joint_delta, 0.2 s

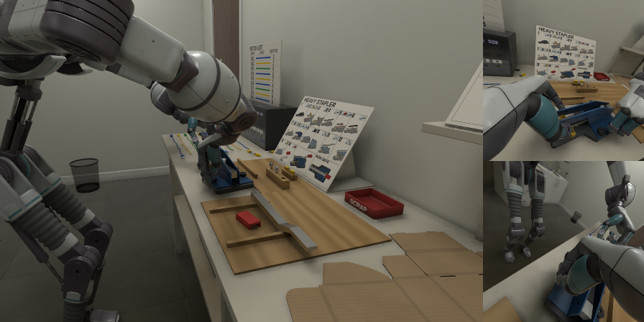R joints 115 54 -117 103 127 -59 -93, 568 -212 44, -1 1 -100, -53 85 1, 0, tips 28 52 151, 33 64 152, 10 74 155. L joints 84 54 -92 134 8 -53 128, 558 -3 104, 12 -69 -71, -99 -16 0, 18, tips 21 -32 153, 23 -85 155, 9 -55 93. Torso joints 467. Camera 534 -1142 385, 14 95 -30, 99 -14 0

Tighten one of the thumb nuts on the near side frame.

R508521488520493570575501t498529486i497488495m498481490 L501500500498501501500499t500500500i500501500m500500500
